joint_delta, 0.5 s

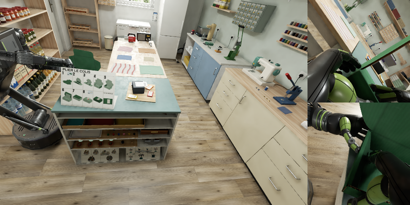R joints 93 18 -118 70 136 -47 -34, 499 -13 894, -33 -2 -95, 34 93 -13, 96, tips 12 10 125, 11 117 118, 4 143 112, -16 136 106, -36 119 90. L joints -3 8 -14 98 -45 2 146, 528 90 915, 58 -81 10, -81 -59 1, 72, tips 17 0 124, 21 -86 125, 4 -88 125, -12 -93 122, -27 -88 110. Torso joints 444. Base. Camera 1001 -1382 1701, 21 75 -63, 98 -17 12

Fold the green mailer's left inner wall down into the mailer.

R506490499509497480503494t502504500i510496503r500499500 L502484502498493493492486t499492501i500500500m500501500r500500500l499497499
